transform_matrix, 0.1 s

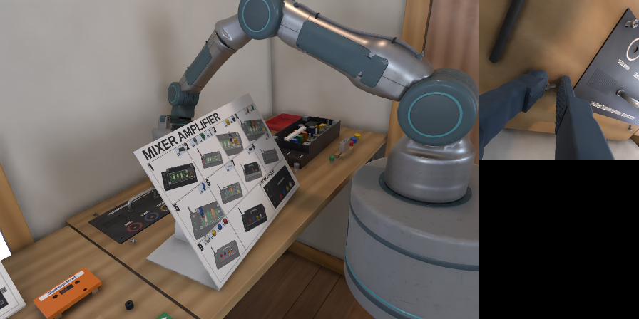R 687 120 813, -9 32 -94, -23 91 33, 17. Base. Camera -46 691 1282, 58 -69 -43, -78 -62 -7
matrix: -0.969 -0.233 -0.086 0.687 -0.248 0.913 0.323 0.120 0.003 0.334 -0.943 0.813; gripper: 0.017
base: 0.000 0.000 0.000

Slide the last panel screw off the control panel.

matrix: -0.969 -0.233 -0.084 0.687 -0.248 0.914 0.323 0.120 0.002 0.334 -0.943 0.813
